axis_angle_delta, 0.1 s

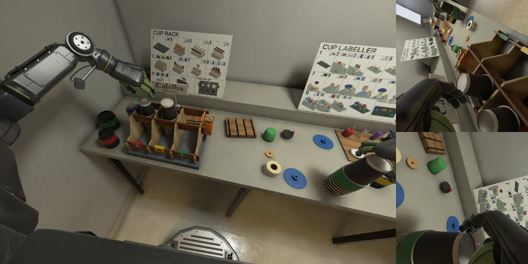R 389 -498 185, 18 -39 -90, 91 42 0, 81, tips 15 -2 125, 24 95 126, 6 95 126, -9 40 66, -22 39 60. L 568 301 242, 41 -3 -91, 9 100 0, 63, tips 15 -8 124, 24 -86 125, 7 -86 126, -10 -41 66, -21 -39 59. Base. Head 8 50. Camera 98 10 603, 63 9 -77, 14 -99 0

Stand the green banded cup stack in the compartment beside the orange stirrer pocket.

right position: 0.0 0.0 0.0; gripper: 7.4; thumb: 0.0 0.4 0.0; index: 0.0 -0.4 0.0; middle: 0.0 -0.4 0.0; little: 0.1 0.0 0.0
left position: 0.0 0.0 0.0; gripper: 6.3; thumb: 0.0 0.1 0.0; middle: 0.0 0.0 0.0; ring: 0.0 0.0 0.0; little: 0.0 0.0 0.0
base: 0.0 0.0 0.0
